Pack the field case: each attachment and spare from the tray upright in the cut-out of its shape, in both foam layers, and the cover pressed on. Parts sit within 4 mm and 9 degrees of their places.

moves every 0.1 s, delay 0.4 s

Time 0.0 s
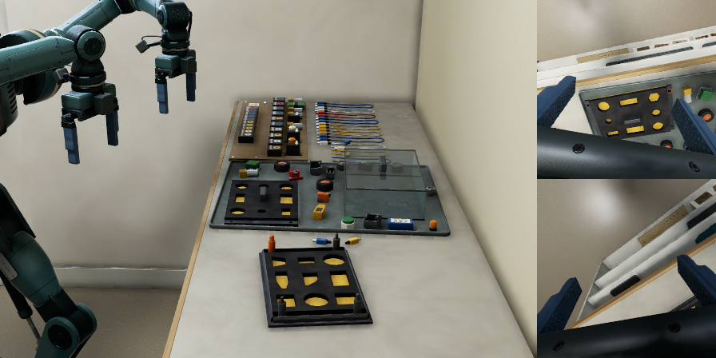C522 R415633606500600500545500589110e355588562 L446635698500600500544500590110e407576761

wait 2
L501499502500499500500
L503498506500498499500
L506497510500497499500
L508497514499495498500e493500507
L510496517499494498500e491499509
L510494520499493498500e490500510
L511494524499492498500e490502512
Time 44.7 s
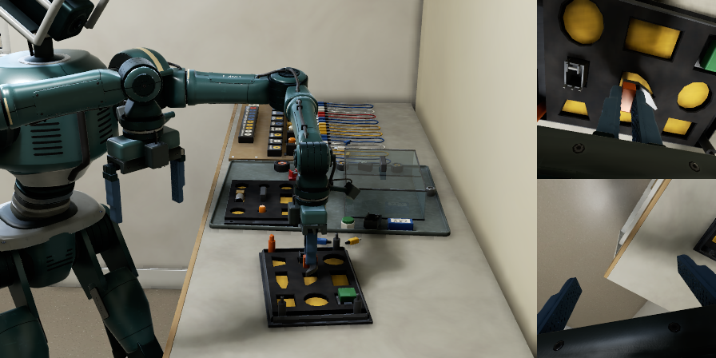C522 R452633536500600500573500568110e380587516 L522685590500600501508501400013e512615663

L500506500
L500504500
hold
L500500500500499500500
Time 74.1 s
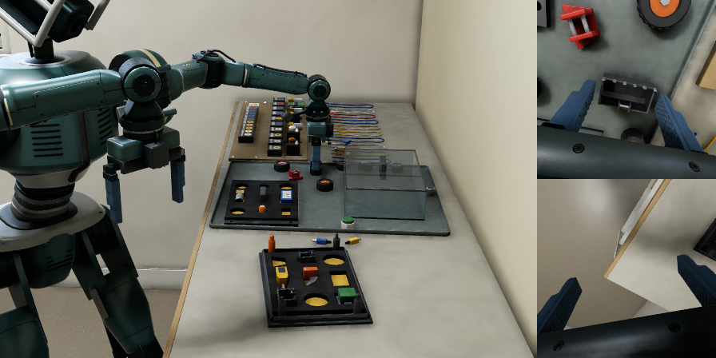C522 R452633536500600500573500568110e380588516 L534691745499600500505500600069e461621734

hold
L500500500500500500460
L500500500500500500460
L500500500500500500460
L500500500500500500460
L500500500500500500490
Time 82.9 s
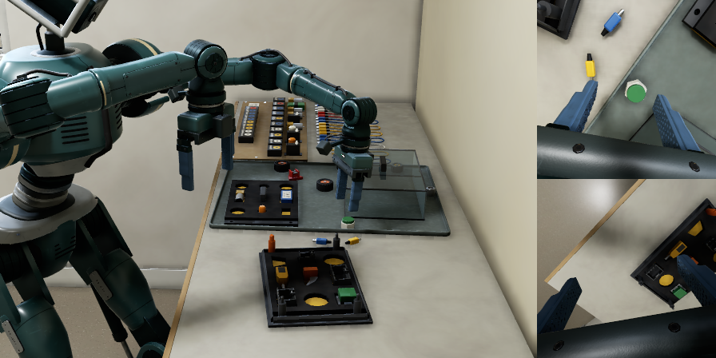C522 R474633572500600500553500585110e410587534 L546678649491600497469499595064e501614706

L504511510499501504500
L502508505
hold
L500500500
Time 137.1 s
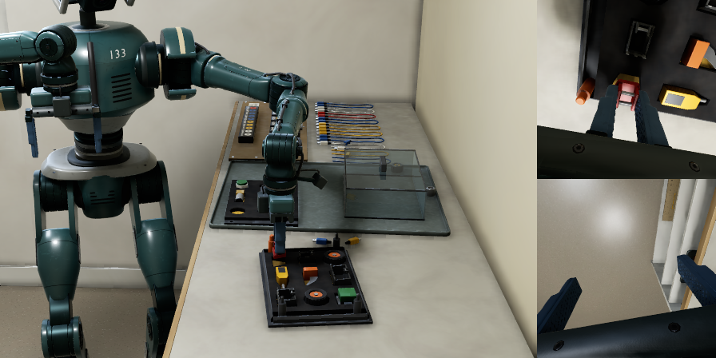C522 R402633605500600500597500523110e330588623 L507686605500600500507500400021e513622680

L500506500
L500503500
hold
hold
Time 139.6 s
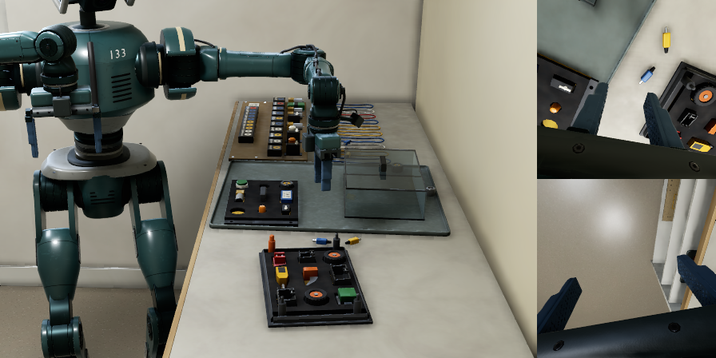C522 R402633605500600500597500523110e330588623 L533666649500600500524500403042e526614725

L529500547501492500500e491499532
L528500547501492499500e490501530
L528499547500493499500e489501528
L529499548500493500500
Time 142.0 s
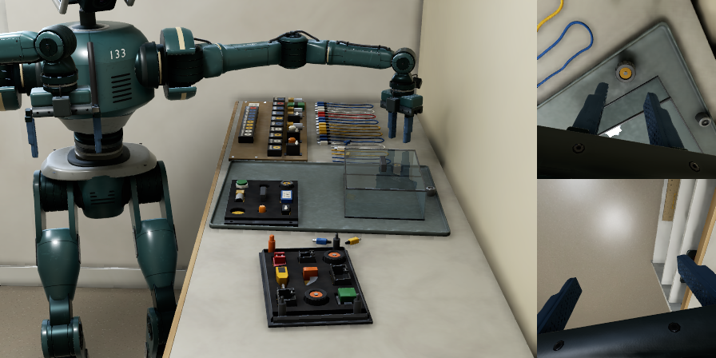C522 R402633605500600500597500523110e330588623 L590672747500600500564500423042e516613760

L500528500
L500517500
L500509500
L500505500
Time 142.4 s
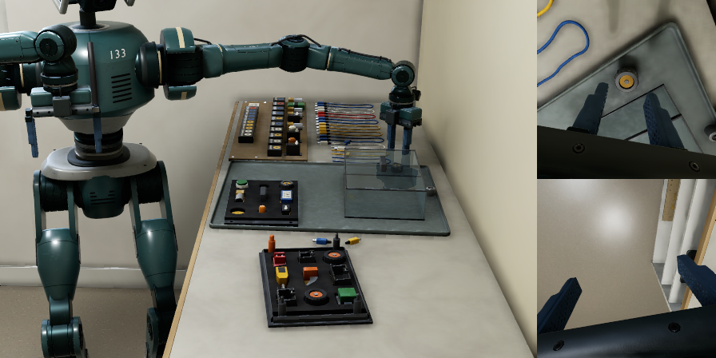C522 R402633605500600500597500523110e330588623 L590683747499600500564501424042e517616759

hold
hold
hold
L500500500500500500460
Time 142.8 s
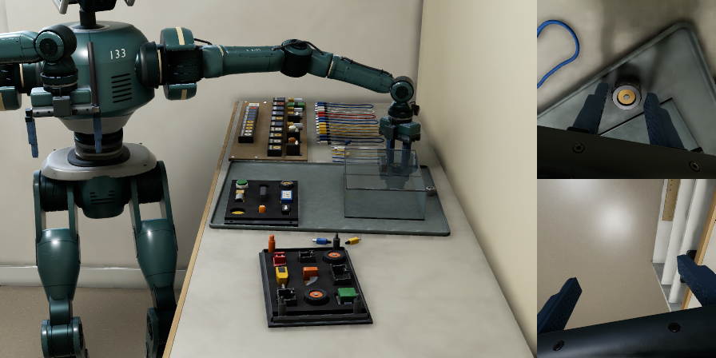C522 R402633605500600500597500523110e330588623 L590691747500600500564501424042e518618757

L500500500500500500460
L500500500500500500463
hold
L500492500
L500476500
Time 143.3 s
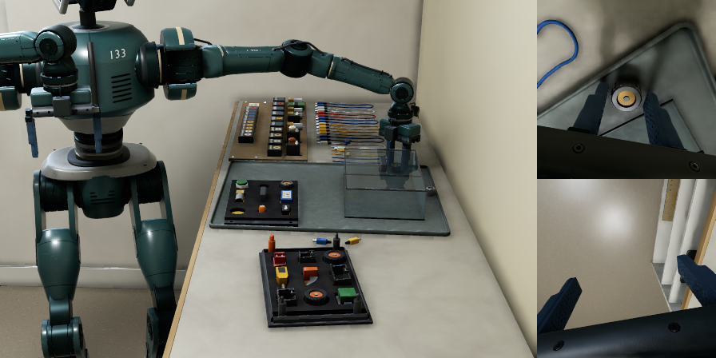C522 R402633605500600500597500523110e330588623 L590692747500600500564501424037e518618756

L499462500
L498452499
L490455493500502500500
L476467483500504500500
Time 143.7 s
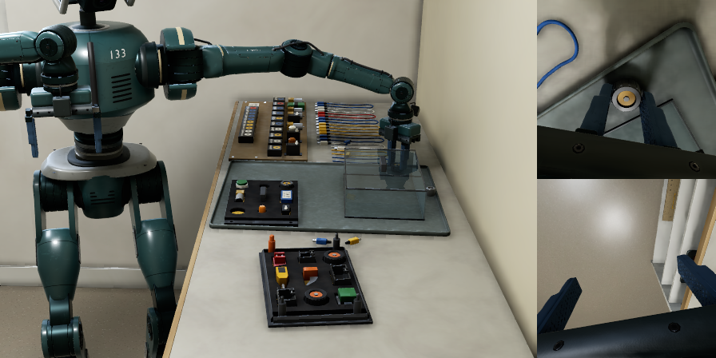C522 R402633605500600500597500523110e330588623 L590691747500600500564500423033e518618757

L464481474500506500500
L458492470500508501500e482500525
L455498469500510501500
L455500469499511501500
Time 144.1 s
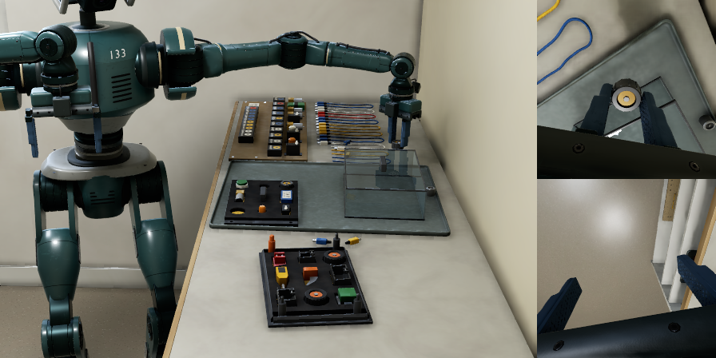C522 R402633605500600500597500523110e330588623 L589674746500600500564500423033e515613762

L456501469499512501500
L455501468500512501500
L455501468500513501500e496501504
L455501468500514501500e497504504
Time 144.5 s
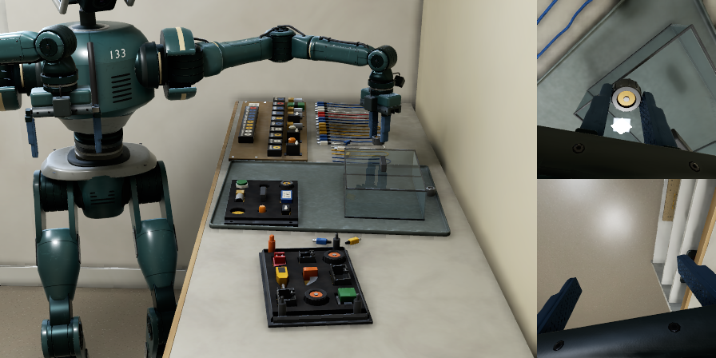C522 R402633605500600500597500523110e330588623 L575668736500600501556501417033e508612773

L456500469499514501500
L455500468499514501500
L456501468500514502500
L459501466500515501500
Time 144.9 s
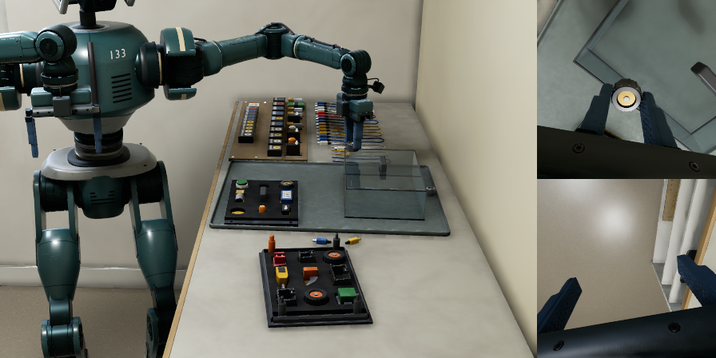C522 R402633605500600500597500523110e330588623 L554668721501600501539501408033e504611777

L465501462500515501500e518502478
L474500455500515501500e525506469
L477500452500515501500
L475500454499513500500
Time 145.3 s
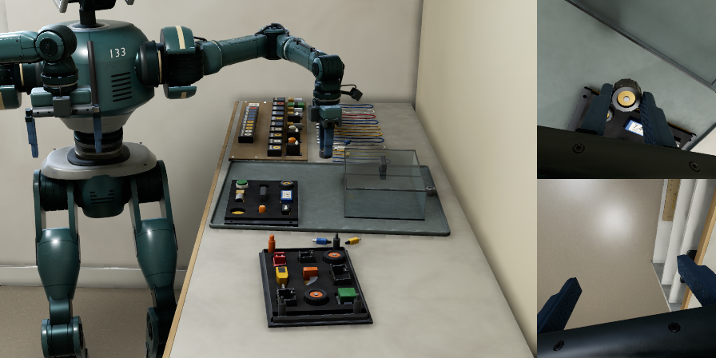C522 R402633605500600500597500524110e330587623 L538668709501600501522500402033e505611776

L467502461499511500500
L459503469500510500500
L453505477500509501500
L450507482500508501500
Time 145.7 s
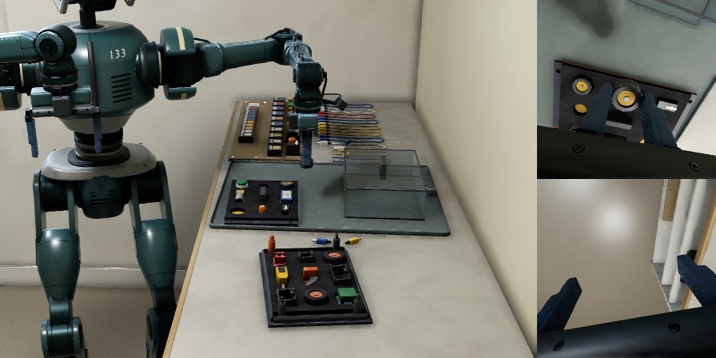C522 R402633605500600500597500523110e330588623 L523668689500600501497501400033e514612764

L452511486500507501500
L453515489499506500500
L459519493500504500500
L469522497500503501500
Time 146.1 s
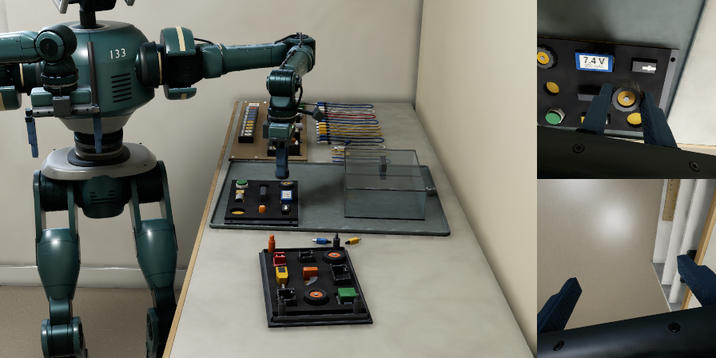C522 R402633605500600500597500523110e330588623 L507670675500600501482501402033e521613749

L483518499500502501500
L493509500
hold
L500500500
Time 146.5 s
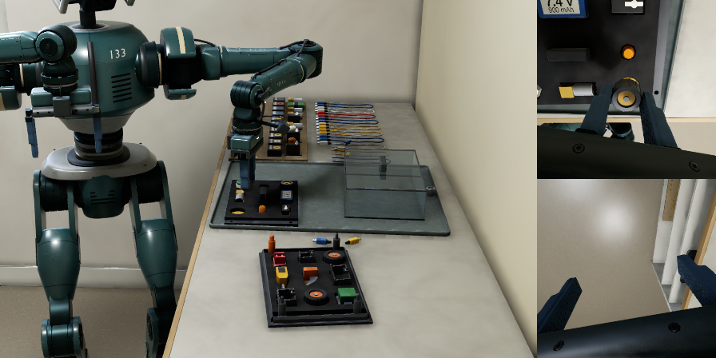C522 R402633605500600500597500523110e330588623 L487676670500600501473501404033e525614735

hold
L501505500
L502515500500500499500
L501519501
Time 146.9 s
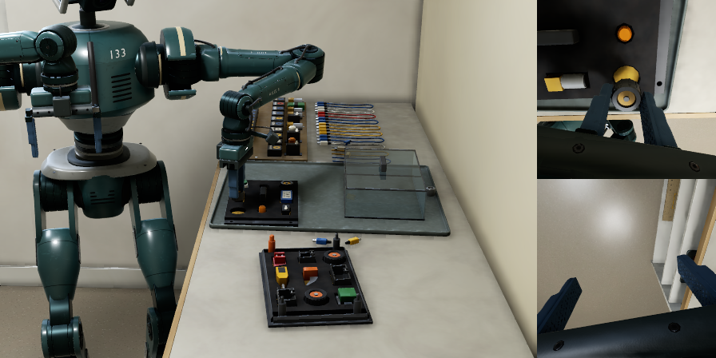C522 R402633605500600500597500524110e330588623 L482681670500600501472501404033e525616731

L500516501
L500510500
L500508500
L500508500
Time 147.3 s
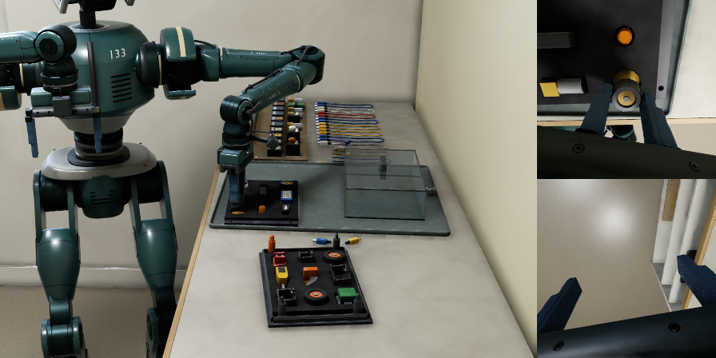C522 R402633605500600500597500523110e330588623 L483685670500600501472501404033e526616731

L501507500
L500504500
L500502500
hold
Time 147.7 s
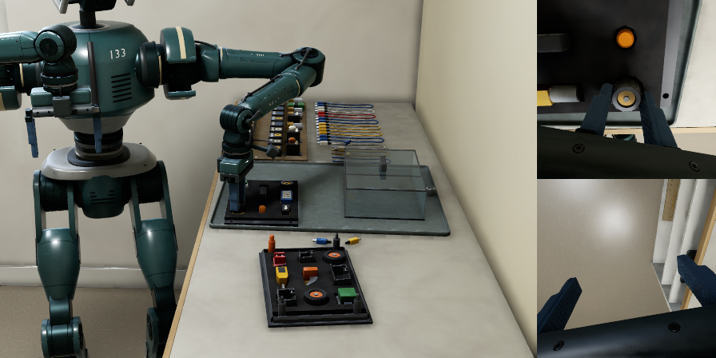C522 R402633605500600500597500523110e330588623 L483690670500600501471501404033e526617730

hold
L500500500500500500510
L500499500500500500507
L500498500
L500495500
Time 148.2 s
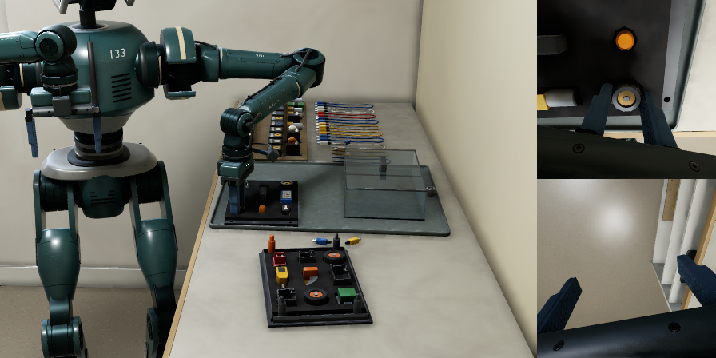C522 R402633605500600500597500523110e330588623 L483691670500600501471501404033e526618729

L502482500500499500500
L506469499500498500500
L518462499500494499500
L530462499500489499500
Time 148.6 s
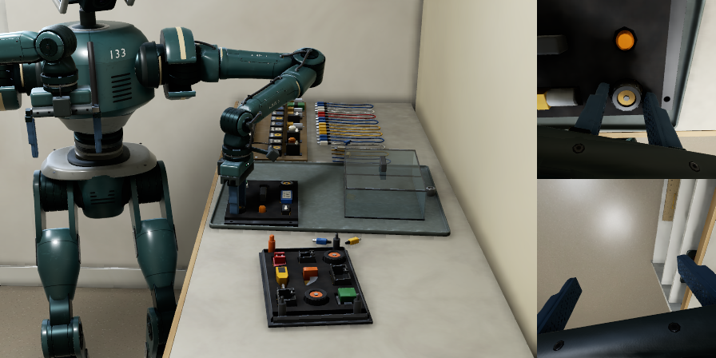C522 R402633605500600500597500523110e330588623 L483691670500600501471501404040e526618729

L541467500500482499500
L548474503500478499500
L551481506499473498500e495498524
L552486509499469498500e495500523
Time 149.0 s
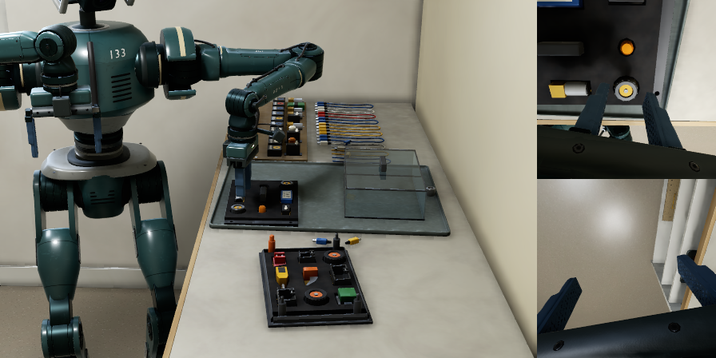C522 R402633605500600500597500523110e330588623 L488678670501600500478501403040e525615734

L542491518499465498500e493501526
L532495526498462497500e489500530
L531498524498461497500e489500526
L536499517498461497500e493500517
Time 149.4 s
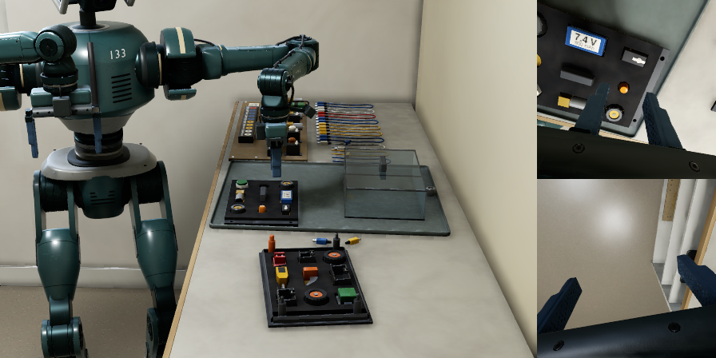C522 R402633605500600500597500523110e330588623 L508667672503600500513500401040e523613744

L540500512497462497500
L541500511497462497500
L540500511496462498500
L540500510496461498500
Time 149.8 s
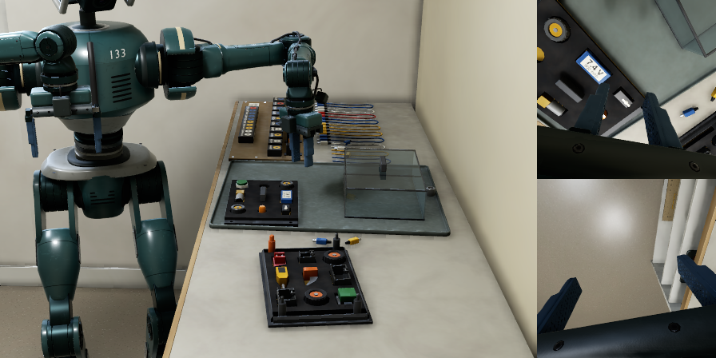C522 R402633605500600500597500523110e330588623 L523665681506600500563496423040e519613756

L541500510496461497500
L540500510495462497500e501503500
L540499511495462497500e501504498
L541499511495462498500e502502496
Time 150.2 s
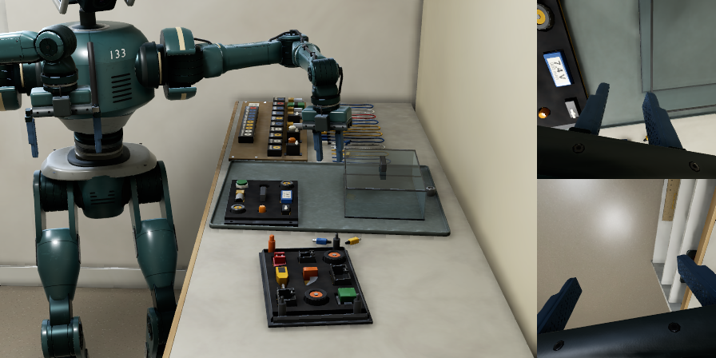C522 R402633605500600500597500523110e330588623 L541665686510600499595491470040e517612759

L543500511494461498500e503501495
L544500511493461497500
L545501512493462497500
L546502512493463498500
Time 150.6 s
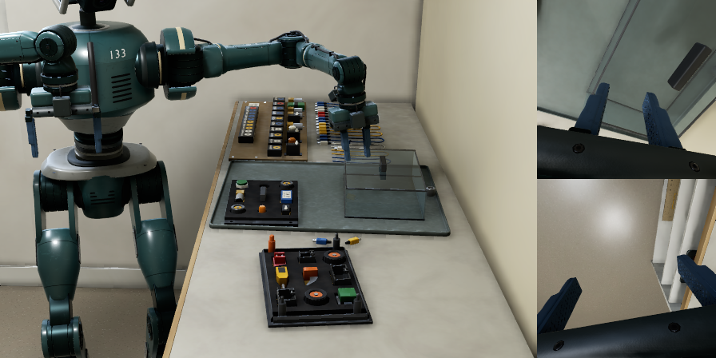C522 R402633605500600500597500523110e330588623 L558665691514599500596487526040e517613759

L549506513493463498500
L551510513493465498500
L550516513494469498500
L547521512495474498500
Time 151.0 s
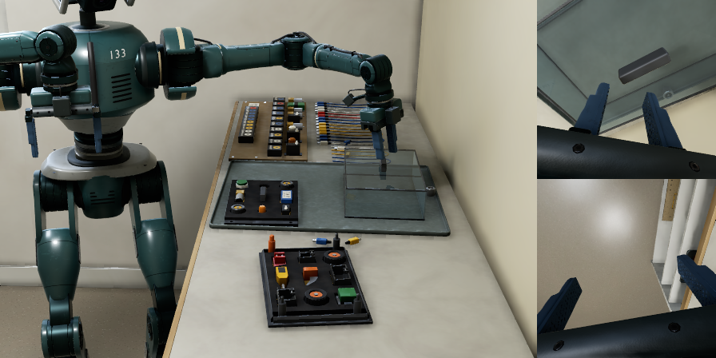C522 R402633605500600500597500523110e330588623 L574665695517599499570489570040e519613755

L535526509496482498500
L522526505498490498500
L511517503
hold
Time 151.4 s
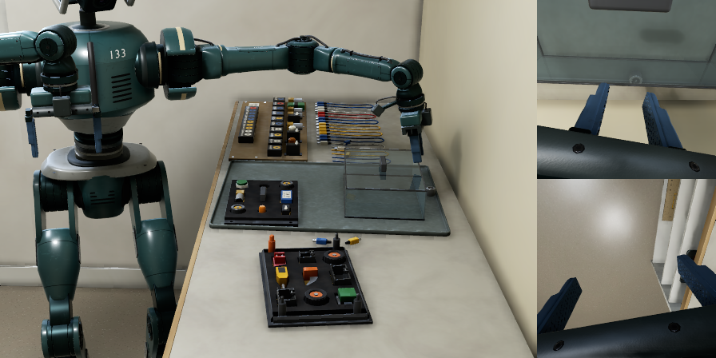C522 R402633605500600500597500523110e330588623 L598670701520598499521497598040e523613745

hold
hold
L499509501500500500495
L499518501
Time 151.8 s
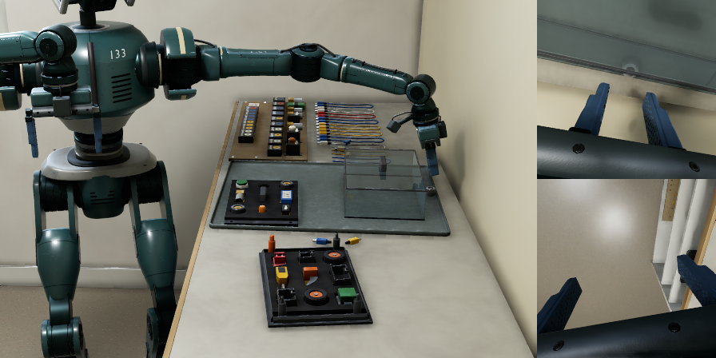C522 R402633605500600500597500523110e330588623 L606679704521598499508499600040e525615733

L499522501
L500522500
L500518500
L500514500
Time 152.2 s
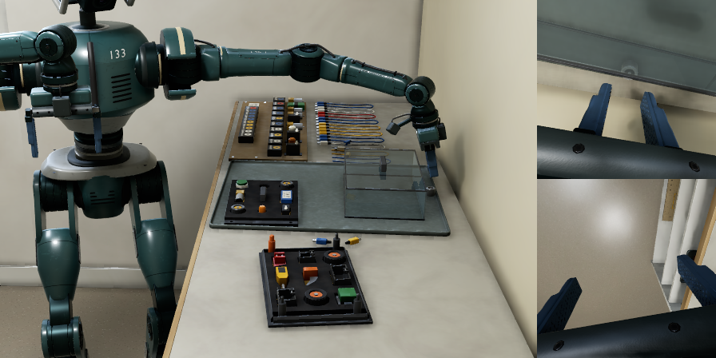C522 R402633605500600500597500523110e330588623 L606681704522598499508499600035e525616733

L500509500
L499506500
hold
hold
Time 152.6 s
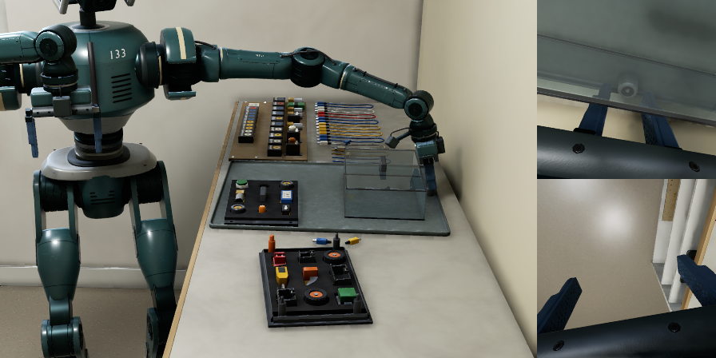C522 R402633605500600500597500523110e330588623 L606690704522598499508499600035e525618731

hold
L501500500499500501465
hold
L500500500500500500500
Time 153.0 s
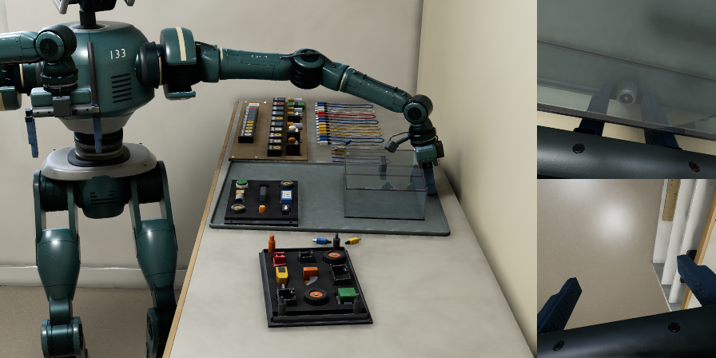C522 R402633605500600500597500523110e330588623 L605692704522598499508499600035e525618730

hold
L500497500
L500484500
L499469500
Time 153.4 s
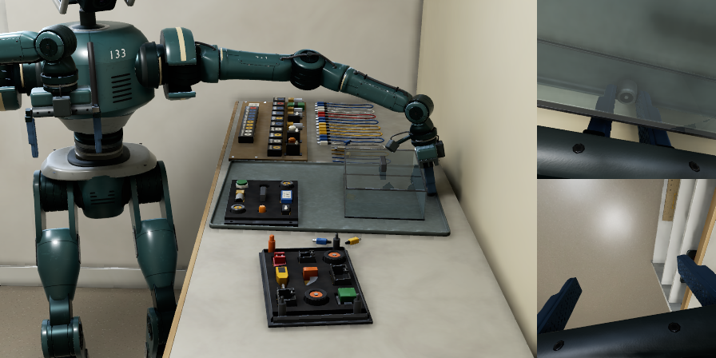C522 R402633605500600500597500523110e330588623 L606692704521598498508500600023e525619729

L497457498
L492452496500502501500
L480456491501506501500
L467464486501510501500
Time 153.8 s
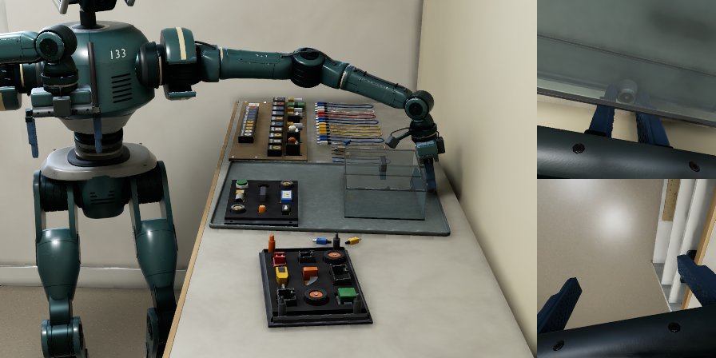C522 R402633605500600500597500523110e330588623 L606689704521598499508499600022e525618731

Re500500500 L458475483501514502500e492501530
L452483480501517503500
L449492478502521503500
L447498478502523503500
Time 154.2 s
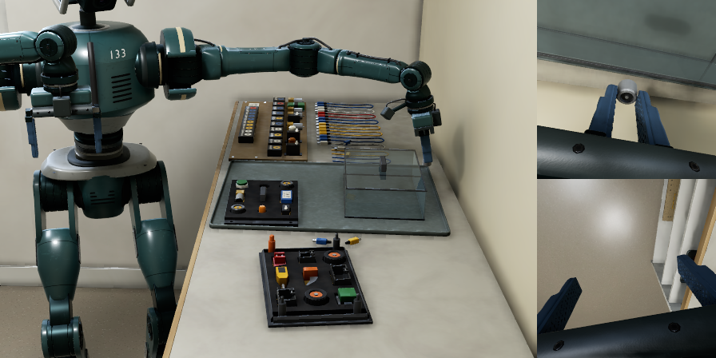C522 R402633605500600500597500523110e330588623 L600669701521598498513499599022e524614739

L447501478501525504500
L447501478501526504500
L447501478501528503500
L446501478500528503500e498502505
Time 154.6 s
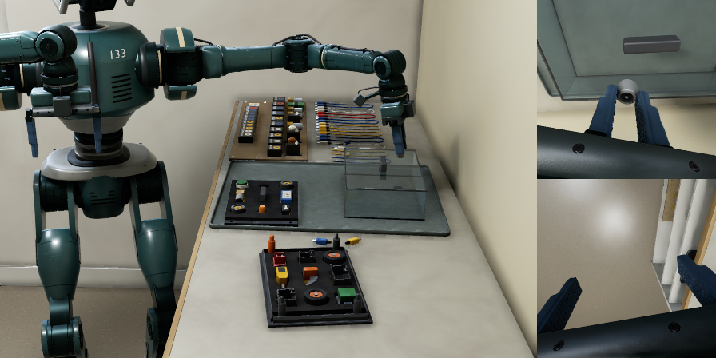C522 R402633605500600500597500523110e330588623 L580662693518598495539497592022e521614751

L447502478500527503500e499503502
L447502478499527502500e501501499
L447503477499527502500e502500497
L447505478499525502500e503500494
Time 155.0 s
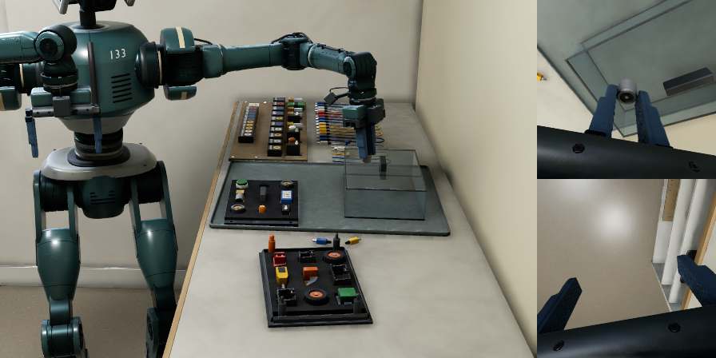C522 R402633605500600500597500523110e330588623 L558662684512599491570498571022e519614756

L449510479498522501500e505500491
L450515480498520501500e506499489
L454522481498516501500e507499486
L460528483499513501500
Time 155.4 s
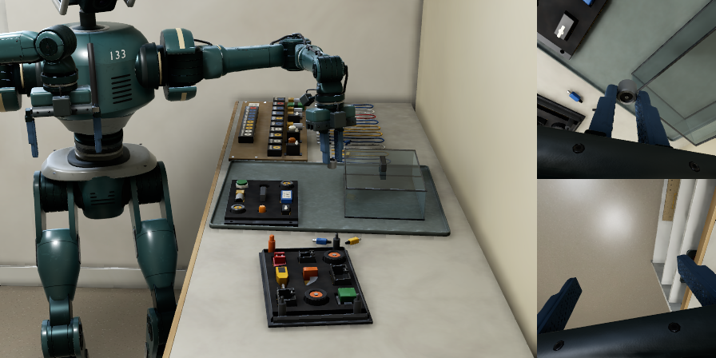C522 R402633605500600500597500523110e330588623 L536663675505599487592501539022e519614756

L472531489499508500500
L483529494499504500500
L492518497
L498506499
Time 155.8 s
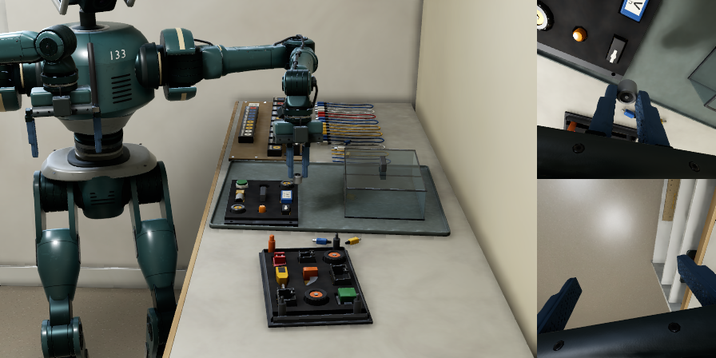C522 R402633605500600500597500524110e330588623 L516670666501599484599502513022e521614751

hold
hold
hold
B498500501
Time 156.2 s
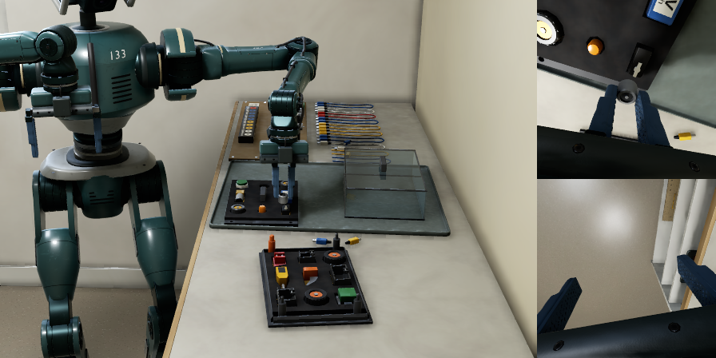C522 R402633605500600500597500523110e330588623 L510680663499599483600502508022e522614746

B491503511
B477507528
B462510545
B452512556
B450513560
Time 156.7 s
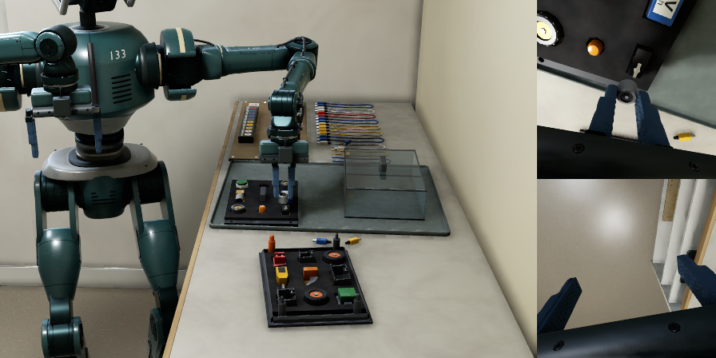C522 R402633606500600500597500524110e330588623 L510680664500599483600502508022e522614747

B454512556
B465509543
B481505524
hold
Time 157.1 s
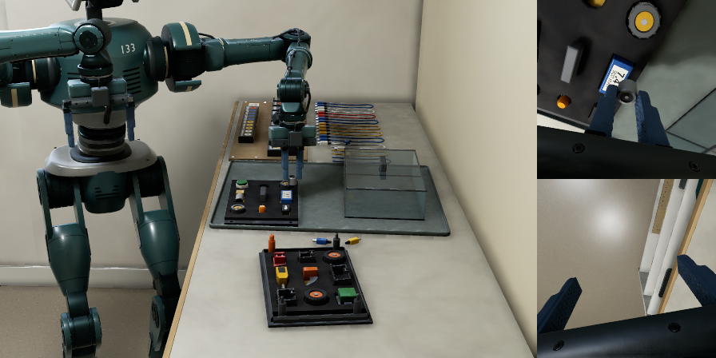C522 R418633626500600500593500537110e342588631 L517680698502599483598502522022e518614776

hold
hold
hold
hold
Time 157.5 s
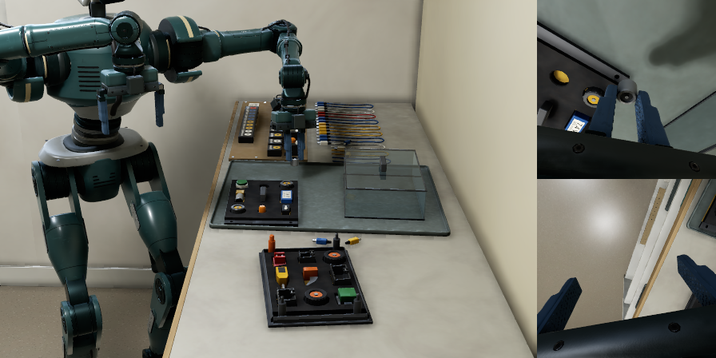C522 R428632643499600500588501547110e354588642 L519680726504598483595502532022e510614809

hold
hold
L488498491499505500500
L476496481499511499500
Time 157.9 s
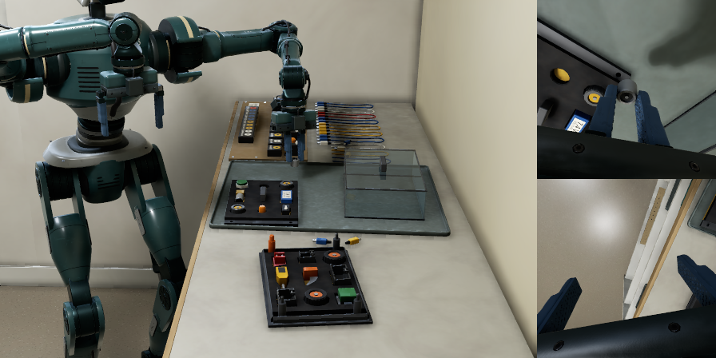C522 R428633642500600500589500546110e354588641 L519680724504599483595502532022e510614808

L466497473498518498500
L462500471497521498500
L465503475497518499500
L472506482498513499500
L484504491
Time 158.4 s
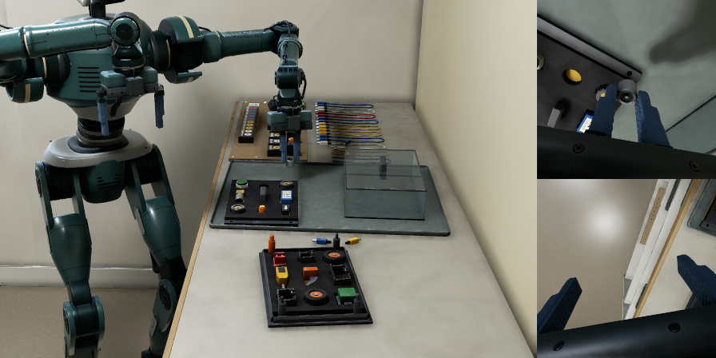C522 R428633642500600500589500546110e354588641 L514679721503598482597502525022e512614805

hold
L499500500
hold
L500502500
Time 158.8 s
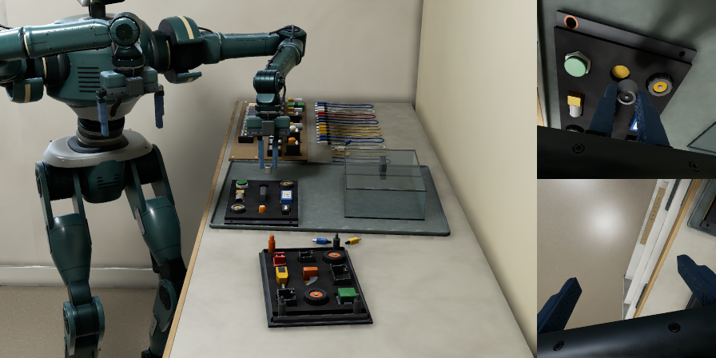C522 R428633642500600500589500546110e354588641 L500680710500598479600499499022e517616795

L501510500
L501517500
L500517500
L500513500
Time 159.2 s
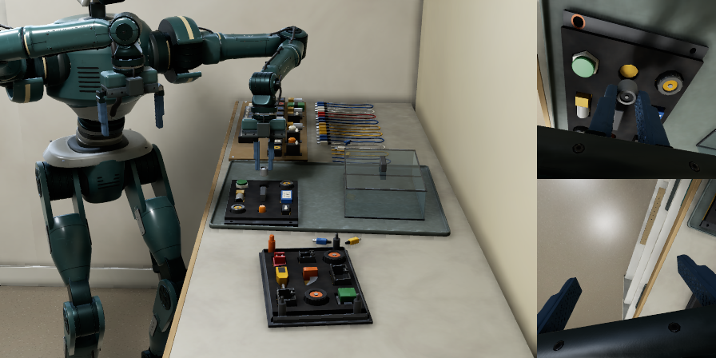C522 R428633642500600500589500546110e354588641 L498681710500598478600499498022e517616794

L500510499
L500508500
L500507500
L500505500
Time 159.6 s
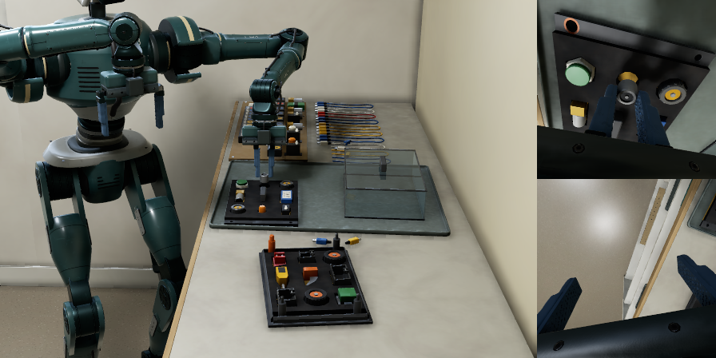C522 R428633642500600500589500546110e354588641 L498685710500598478600500498022e518617793

L500503500
hold
hold
hold
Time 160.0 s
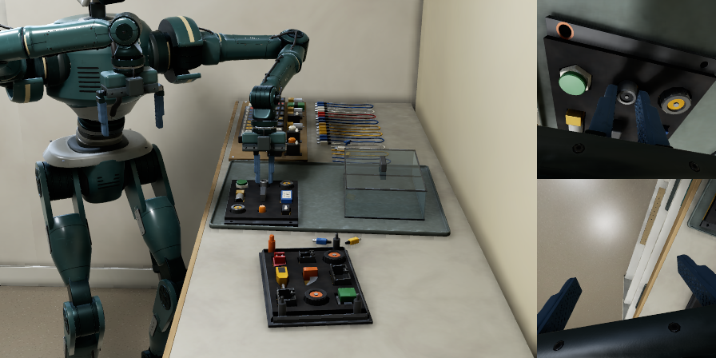C522 R428633642500600500589500546110e354588641 L498690710500598478600499498022e518618792

hold
hold
L500500499
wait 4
L500500500500501500510
